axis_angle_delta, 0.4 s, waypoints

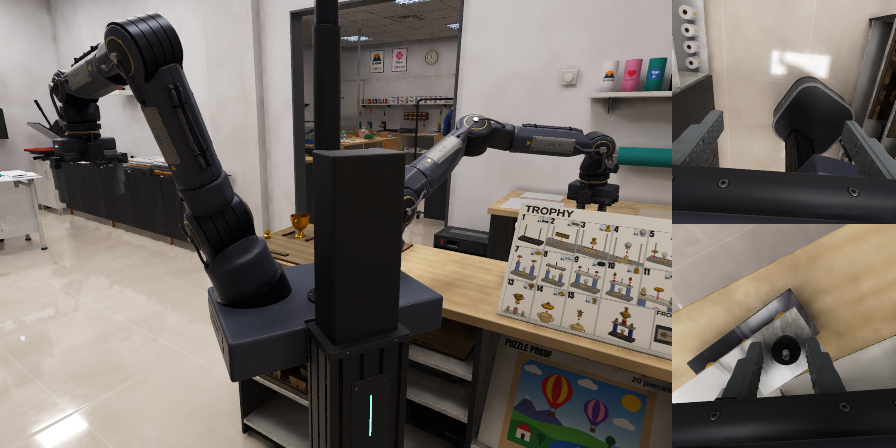R -68 -784 1052, 4 -17 -98, -98 -18 -1, 39. L 277 438 1184, 0 0 -100, 50 -86 0, 110. Base. Camera -768 320 1361, 88 -40 -27, -42 -91 0

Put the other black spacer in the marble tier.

right position: 2.5 2.4 7.5; rotation: 0.23 0.50 0.84 0.4
left position: 0.1 0.1 0.0; rotation: -0.96 0.27 0.00 0.1
base: 0.1 0.0 0.0
